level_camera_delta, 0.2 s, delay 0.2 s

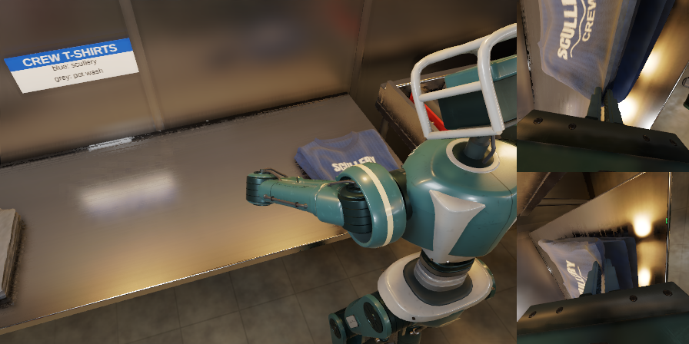R 451 1022 906, -14 81 57, 20 59 -78, 8. L 248 1022 855, -14 81 57, 20 59 -78, 7. Base. Camera 1925, -3 72 69, 100 4 0

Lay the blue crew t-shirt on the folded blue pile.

R502516491500500500498 L502516491500500500499 B500500500
